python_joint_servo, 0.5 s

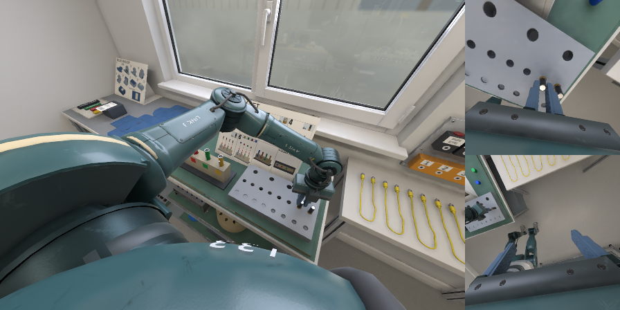R joints -13 131 37 95 -48 101 -153, 380 -336 499, 0 0 -100, 0 -100 0, 110. L joints 86 12 -112 80 -89 67 -90, 472 25 81, -1 0 -100, 36 -93 -1, 13. Torso joints 459. Base. Head 38 44. Camera 94 50 591, 57 44 -70, 61 -79 0
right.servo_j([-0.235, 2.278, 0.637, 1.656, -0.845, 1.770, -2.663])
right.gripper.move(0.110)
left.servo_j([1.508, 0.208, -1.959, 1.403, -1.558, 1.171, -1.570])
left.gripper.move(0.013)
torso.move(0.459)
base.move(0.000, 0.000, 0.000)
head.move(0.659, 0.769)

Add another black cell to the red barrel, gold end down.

right.servo_j([-0.235, 2.280, 0.638, 1.657, -0.843, 1.770, -2.661])
left.servo_j([1.593, 0.314, -1.930, 1.531, -1.526, 1.224, -1.568])
left.gripper.move(0.009)
head.move(0.657, 0.768)
